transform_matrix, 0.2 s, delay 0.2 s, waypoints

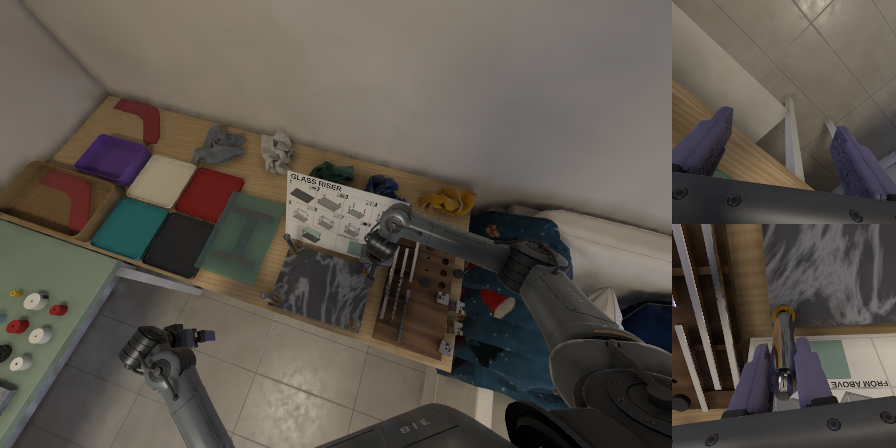R 373 -192 149, 0 0 -100, 44 90 0, 24. L 305 396 162, 0 0 -100, 0 100 0, 94. Base. Head -17 68. Camera 215 -17 986, 37 -11 -92, -30 -96 0
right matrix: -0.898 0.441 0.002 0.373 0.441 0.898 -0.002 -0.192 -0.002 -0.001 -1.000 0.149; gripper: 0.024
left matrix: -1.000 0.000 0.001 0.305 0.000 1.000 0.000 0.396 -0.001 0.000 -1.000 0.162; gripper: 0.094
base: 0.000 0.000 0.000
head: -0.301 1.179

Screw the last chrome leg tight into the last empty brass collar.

right matrix: -0.775 0.631 0.001 0.373 0.631 0.775 -0.002 -0.192 -0.002 -0.001 -1.000 0.148; gripper: 0.039
left matrix: -1.000 0.000 0.001 0.304 0.000 1.000 0.000 0.395 -0.001 0.000 -1.000 0.163
head: -0.293 1.179
